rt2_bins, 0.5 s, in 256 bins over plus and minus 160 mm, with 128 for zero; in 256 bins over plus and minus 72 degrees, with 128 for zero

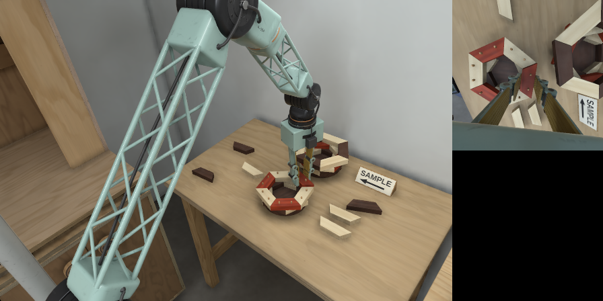R 814 58 94, 0 0 -100, 94 -34 0, 37. Base. Camera 44 -459 927, 52 62 -60, 70 -71 -13

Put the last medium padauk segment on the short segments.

0 128 128 120 128 128 128 215 128 128 128
